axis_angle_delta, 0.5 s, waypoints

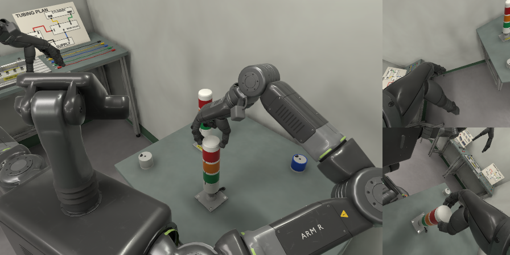R 380 -77 249, 0 0 -100, -13 99 0, 45, tips 15 16 124, 24 77 125, 6 76 125, -10 40 66, -22 39 59. L 338 502 358, 0 0 -100, -100 0 0, 96, tips 15 12 123, 21 -106 124, 4 -106 125, -13 -107 122, -28 -104 102. Base. Camera -108 -324 732, 66 42 -62, 50 -86 -5

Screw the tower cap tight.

right position: 0.0 0.0 0.1; rotation: 0.00 0.00 -1.00 60.7; gripper: 2.7; thumb: 0.2 2.5 -0.6; index: -0.1 -1.6 -0.3; middle: 0.0 -1.5 -0.4; ring: 0.0 0.0 -0.5; little: 0.1 0.1 -0.5
left position: -0.1 -0.1 0.1; rotation: 0.19 -0.81 -0.55 0.1
base: 0.0 0.0 0.0
